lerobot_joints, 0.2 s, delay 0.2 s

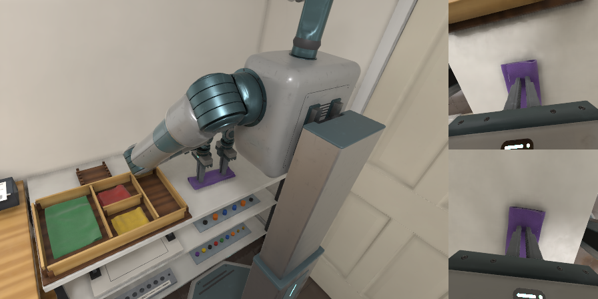R joints 50 34 -96 105 49 -73 -7, 445 -150 13, 0 0 -100, -100 7 0, 12. L joints 42 14 -84 93 43 -86 -16, 455 -12 13, 1 0 -100, 100 -7 1, 12. Torso joints 929. Base. Camera -319 550 855, 62 -56 -56, -60 -79 12
{"right_j1.pos": 50.1, "right_j2.pos": 34.3, "right_j3.pos": -96.0, "right_j4.pos": 104.6, "right_j5.pos": 49.0, "right_j6.pos": -73.0, "right_j7.pos": -7.2, "right_grip.pos": 9, "left_j1.pos": 42.1, "left_j2.pos": 13.9, "left_j3.pos": -83.8, "left_j4.pos": 92.5, "left_j5.pos": 42.9, "left_j6.pos": -85.5, "left_j7.pos": -16.3, "left_grip.pos": 9, "t1.pos": 928.6, "forward.pos": 0.0, "left.pos": 0.0, "turn_left.pos": 0.0}

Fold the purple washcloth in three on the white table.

{"right_j1.pos": 49.1, "right_j2.pos": 34.5, "right_j3.pos": -96.5, "right_j4.pos": 106.9, "right_j5.pos": 47.4, "right_j6.pos": -73.7, "right_j7.pos": -5.6, "right_grip.pos": 9, "left_j1.pos": 40.8, "left_j2.pos": 14.9, "left_j3.pos": -84.3, "left_j4.pos": 95.4, "left_j5.pos": 41.8, "left_j6.pos": -86.4, "left_j7.pos": -14.3, "left_grip.pos": 9, "t1.pos": 928.3, "forward.pos": -0.1, "left.pos": 0.0, "turn_left.pos": 0.0}
